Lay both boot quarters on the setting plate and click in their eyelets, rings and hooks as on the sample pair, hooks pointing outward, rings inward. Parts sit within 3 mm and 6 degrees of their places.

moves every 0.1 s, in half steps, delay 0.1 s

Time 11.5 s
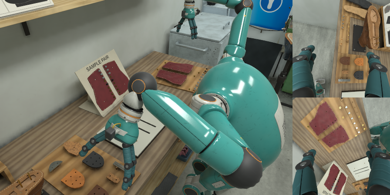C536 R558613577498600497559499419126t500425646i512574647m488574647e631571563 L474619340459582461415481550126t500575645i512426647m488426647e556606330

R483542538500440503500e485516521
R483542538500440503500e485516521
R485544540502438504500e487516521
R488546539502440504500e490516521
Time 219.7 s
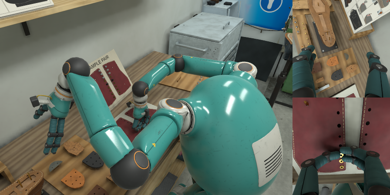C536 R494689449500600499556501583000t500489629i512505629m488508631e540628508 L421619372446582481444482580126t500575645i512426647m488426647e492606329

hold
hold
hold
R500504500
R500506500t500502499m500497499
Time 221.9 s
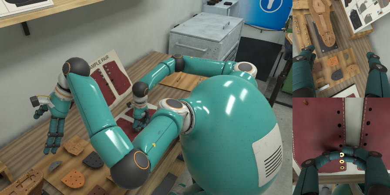C536 R494689449500600499556501583003t500489630i512508631m488511631e540628508 L421619372446582481444481580126t500575645i512426647m488426647e492606329

Rt500501498i500500499m500498498
Rt500504498i500500499m500496499
Rt500504498m500496499
R500504500
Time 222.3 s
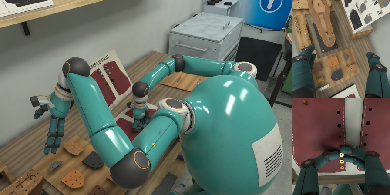C536 R494690449500600499556501583002t500489629i512506630m488511630e540628508 L421619372446582481444482580126t500575645i512426647m488426647e492606329

R500508500
R500512500
R500514500
R501514502
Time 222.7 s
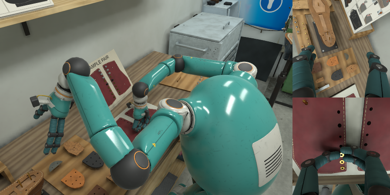C536 R494690449500600499556501583002t500489629i512506630m488511630e540629508 L421619372446582481444481580126t500575645i512426647m488426647e492606329

hold
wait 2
R502506501
R502500501
R502496501
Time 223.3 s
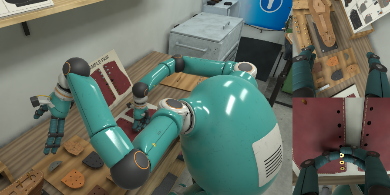C536 R494690449500600499556501583002t500489629i512506630m488511630e540629508 L421619372446582481444482581126t500575645i512426647m488426647e492606329

R500492500
R500492500
hold
hold
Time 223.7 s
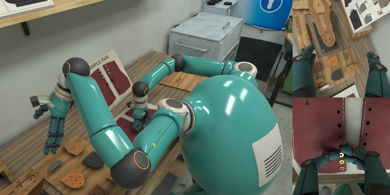C536 R494689449500600499556501583002t500489630i512506630m488510631e540628508 L421619372446582481444481580126t500575645i512426647m488426647e492606329

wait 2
R500502500
R500504500
R500506500
Rt500503499
Rt500501500m500499500
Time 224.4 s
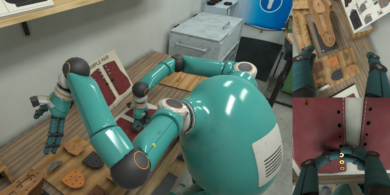C536 R494690449500600499556501583002t500489630i512506630m488510631e540628508 L421619372446582481444481580126t500575645i512426647m488426647e492606329

Rt500499500i500501500m500501500
Rt500497500i500503500m500502500
Rt500496500i500504500m500504500
Rt500493500i500509501m500507500
Ri500509501m500505500
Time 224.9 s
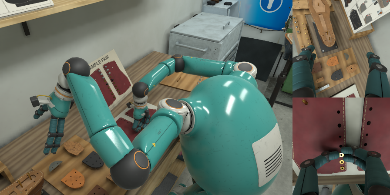C536 R494690449500600499556501583006t500487630i512508629m488512631e540628508 L421619372446582481444482580126t500575645i512426647m488426647e492606329

hold
Rm500501499
hold
hold
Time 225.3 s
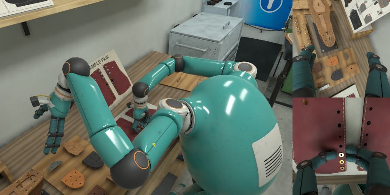C536 R494690449500600499556501583018t500481630i512517631m488517631e540628508 L421619372446582481444482580126t500575645i512426647m488426647e492606329

R500494500
R500486500
R502472501
R503462503t500498499i500503500m500503500
R508462515
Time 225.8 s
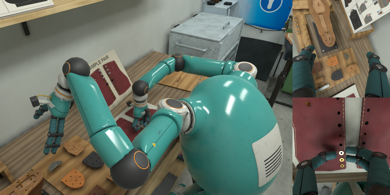C536 R494687449500600499556501583018t500481630i512517631m488517630e540627508 L421619372446582481444482580126t500575645i512426647m488426647e492606329

R514470531t500498500
R529482558
R543490583
R552496600
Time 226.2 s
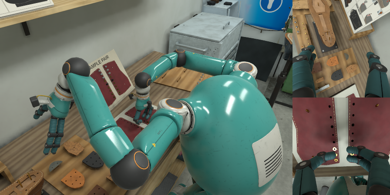C536 R499680459499600499556501583023t500479630i512520631m488520630e547623520 L421619372446582481444481580126t500575645i512426647m488426647e492606329

R556500608
R559502613
R561502615
R560500611
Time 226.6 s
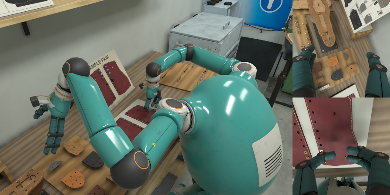C536 R510680480499600499556501583023t500479630i512520631m488520630e561624535 L421619372446582481444481581126t500575645i512426647m488426647e492606329

R557498612
R555498612
R557500612
R559500613
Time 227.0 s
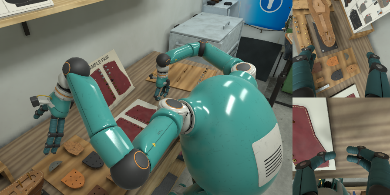C536 R523680504499600499556501583023t500479630i512520631m488520630e583624549 L421619372446582481444481581126t500575645i512426647m488426647e492606329

R560500611
R559500613
R559500613e595484509
R559500613
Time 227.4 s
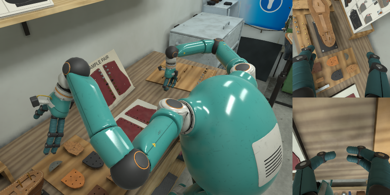C536 R536680529499600499556501583023t500479630i512520631m488520630e606624555 L421619372446582481444481581126t500575645i512426647m488426647e492606329

R559500613
R561502615
R561500615502498501500
R559500613
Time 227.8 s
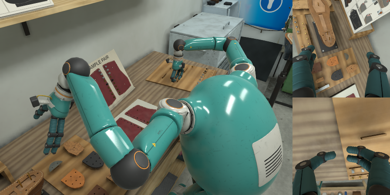C536 R549680553499600499556501583023t500479630i512520631m488520630e624622555 L421619372446582481444481581126t500575645i512426647m488426647e492606329

R557500612
R557500612
R557500612
R559500613
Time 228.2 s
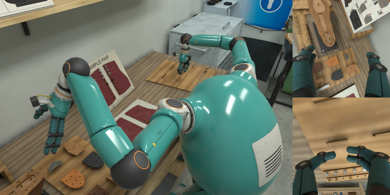C536 R562680578499600499555501584023t500479630i512520631m488520630e632621553 L421619372446582481444481580126t500575645i512426647m488426647e492606329

R560500611
R560500611
R558502610
R548510595502500499500
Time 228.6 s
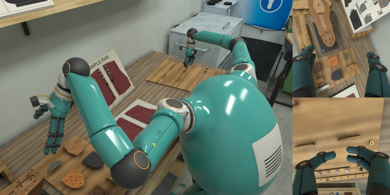C536 R576680603499600499555502584023t500479630i512520631m488520630e631623554 L421619372446582481444481580126t500575645i512426647m488426647e492606329

R538520578
R524526553
R515530534
R506528516
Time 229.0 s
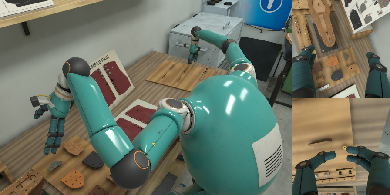C536 R585683619499600499555501583023t500479630i512520631m488520630e621626555 L421619372446582481444482580126t500575645i512426647m488426647e492606329

R499522504
R498512499
R500506500
R500504500
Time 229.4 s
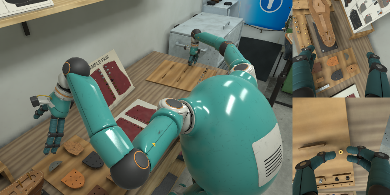C536 R585688621500600500555501584023t500479630i512520631m488520630e619628555 L421619372446582481444482581126t500575645i512426647m488426647e492606329

hold
hold
hold
R498506499t500502500
R496514499t500504498i500498499m500498499
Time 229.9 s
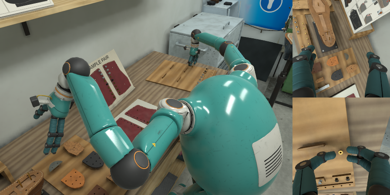C536 R585689621500600500555500584023t500479630i512520631m488520630e619629555 L421619372446582481444482580126t500575645i512426647m488426647e492606329

R498516499t500504500i500497500m500497500
R500512500t500501500i500499500m500499500
R498508499t500502499i500498499m500498499
R498504499t500501500i500498500m500498500
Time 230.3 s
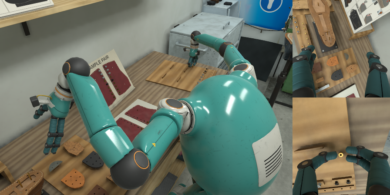C536 R585691621500600500555500584018t500483629i512518630m488518630e619630555 L421619372446582481444482581126t500575645i512426647m488426647e492606329

R500502500t500500499i500499500m500499500
Rt500501500i500498500m500498500
Rt500499500i500500501m500500501
Rt500502500i500498500m500499500
Rt500500501i500499500
Rt500502499i500498499m500498499
Rt500499500i500500501m500499500
Rt500499501i500500501
Rt500503501i500496500m500497501
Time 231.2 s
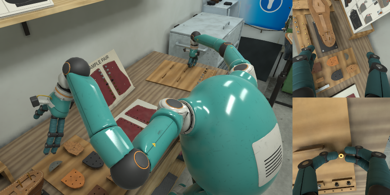C536 R585692621500600500555500584014t500484629i512515631m488515630e619630555 L421619372446582481444482580126t500575645i512426647m488426647e492606329

Rt500504501i500495500m500496501
Rt500505500i500495500m500495500
Rt500504500i500495500m500495500
Rt500504500i500495500m500495500
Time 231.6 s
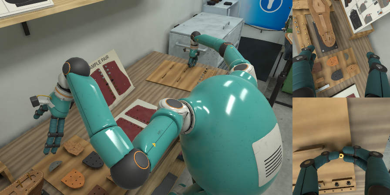C536 R585692621500600500555500584005t500488630i512510631m488511631e619630555 L421619372446582481444482580126t500575645i512426647m488426647e492606329

Rt500504500i500495500m500495500
Rt500500499i500500499m500499499
Rt500500498i500500499m500499498
hold
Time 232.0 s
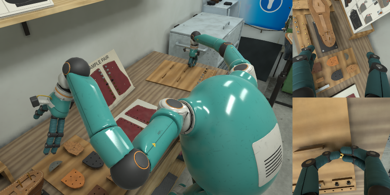C536 R585692621500600500555500584002t500489629i512507630m488509631e619630555 L421619372446582481444482580126t500575645i512426647m488426647e492606329

R500498500t500502499i500498500m500497499
R500494500
R500488500
R500486500
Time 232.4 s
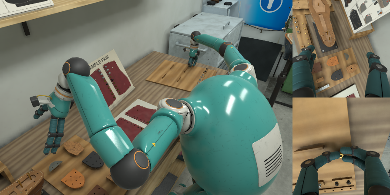C536 R585691621500600500555500584001t500489629i512506630m488509631e619630555 L421619372446582481444482580126t500575645i512426647m488426647e492606329

R500486500
R500488500
R500492500
hold
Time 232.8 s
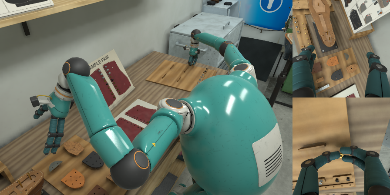C536 R585688621500600500555500584001t500489629i512505630m488509631e619629555 L421619372446582481444482580126t500575645i512426647m488426647e492606329

hold
R500500500
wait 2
R500482500
R499464498
R494460486
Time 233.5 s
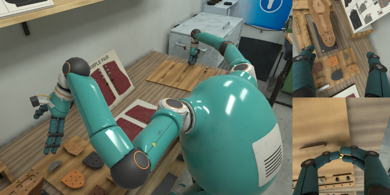C536 R585686621500600500555500584001t500489629i512505630m488509631e620627555 L421619372446582481444482581126t500575645i512426647m488426647e492606329

R484470468
R468482443e540480497
R456492421e545482494
R447498403e542486491
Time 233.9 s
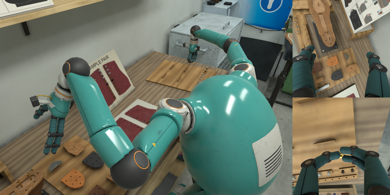C536 R581680614500600500555500584001t500489629i512505630m488509631e625624555 L421619372446582481444482581126t500575645i512426647m488426647e492606329

R441498394
R440498391
R438500389
R438500391
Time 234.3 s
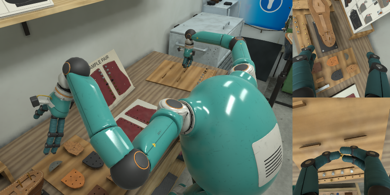C536 R569680592500600501555499584001t500489629i512505630m488509631e632621553 L421619372446582481444481580126t500575645i512426647m488426647e492606329

R438500391
R436500388
R436498390e459500507
R436500390e444498507
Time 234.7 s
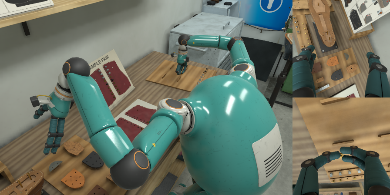C536 R553680565500600501555500584001t500489629i512505630m488509631e626621554 L421619372446582481444482580126t500575645i512426647m488426647e492606329

R438502391
R438502389
R436500388
R436500388
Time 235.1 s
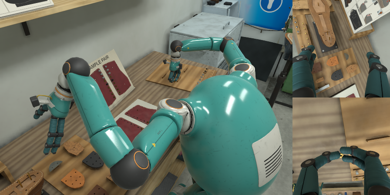C536 R541680544500600500555500584001t500489629i512505630m488509631e615622555 L421619372446582481444482580126t500575645i512426647m488426647e492606329

R436500388
R438500389
R438500389e399502473
R438500389e398496464
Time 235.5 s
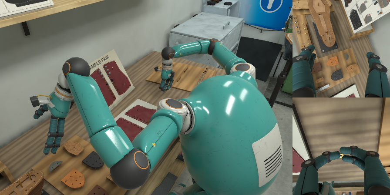C536 R526680517500600500555500584000t500489629i512505630m488509631e588624551 L421619372446582481444482580126t500575645i512426647m488426647e492606329

R438498389
R438498389
R438498389
R438500389
